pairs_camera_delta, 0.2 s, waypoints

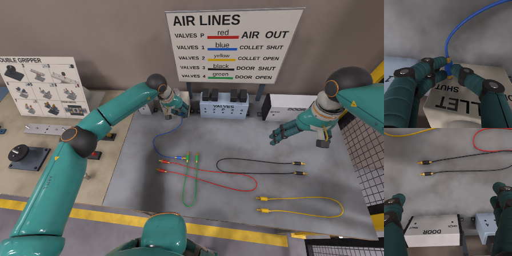R 327 38 560, 8 52 85, -99 -6 14, 126, tips 0 -75 146, 12 74 147, -12 74 147. L -48 -65 836, 31 36 88, -94 -2 34, 4, tips 0 12 145, 12 -10 146, -12 -8 146. Base. Camera 732, -8 -53 -85

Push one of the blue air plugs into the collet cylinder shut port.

R: position x=+0 y=+0 z=+0 | L: position x=+1 y=+0 z=+2 rotation rx=+0.0 ry=-0.1 rz=+0.0 grip=-4 thumb thumb_x=+0 thumb_y=-4 thumb_z=-1 index index_x=+0 index_y=+4 index_z=-2 middle middle_x=+0 middle_y=+2 middle_z=-1
